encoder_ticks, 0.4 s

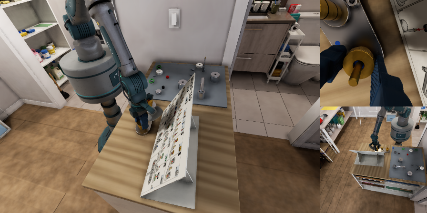R joints 39 51 100 0 29 88, 466 -349 46, 0 0 -100, 80 -60 0, 42. Torso joints 305. Base. Camera 694 -761 615, -23 68 -70, 97 24 -8
2489,2630,3185,2050,2375,3052,42,305,0,0,2048

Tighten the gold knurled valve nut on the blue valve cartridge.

2489,2631,3184,2051,2378,3047,34,305,0,0,2048
